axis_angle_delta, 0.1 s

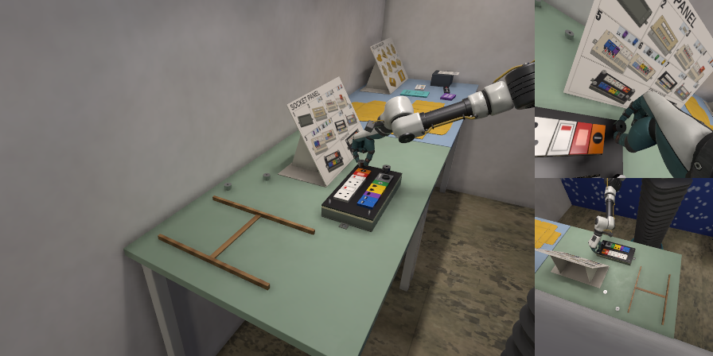R 316 -690 66, 0 0 -100, 53 -85 0, 10, tips 16 29 125, 17 63 125, 7 45 69, -10 42 62, -21 41 56. Base. Camera 667 354 599, -2 -87 -48, -100 5 -4

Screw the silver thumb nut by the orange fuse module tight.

position: 0.0 0.0 0.0; gripper: 1.2; thumb: 0.3 -0.3 -0.1; index: -0.2 0.3 0.0; middle: 0.0 0.0 0.0; ring: 0.0 0.0 -0.1; little: 0.0 0.0 0.0
base: 0.0 0.0 0.0
